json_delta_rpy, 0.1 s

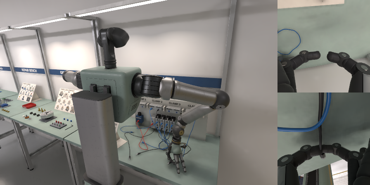R 222 -300 17, -25 9 -96, -52 -85 6, 0, tips 0 -10 126, 23 95 136, 0 1 129, -23 86 142. L 460 431 202, 6 -2 -100, 33 94 0, 11, tips 0 15 129, 23 -103 129, 0 -14 130, -23 -103 129. Base. Camera -587 -534 793, 83 47 -31, 48 -87 -5

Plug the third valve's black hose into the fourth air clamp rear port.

{"right": {"position": {"x": 3.0, "y": 0.2, "z": 19.4}, "rotation": {"roll": 0.1, "pitch": 0.0, "yaw": -2.4}, "thumb": {"thumb_x": 0.0, "thumb_y": -2.5, "thumb_z": 1.7}, "index": {"index_x": 0.0, "index_y": -1.4, "index_z": 0.7}, "middle": {"middle_x": 0.0, "middle_y": 3.6, "middle_z": 2.7}, "ring": {"ring_x": 0.0, "ring_y": -1.1, "ring_z": 0.8}}}
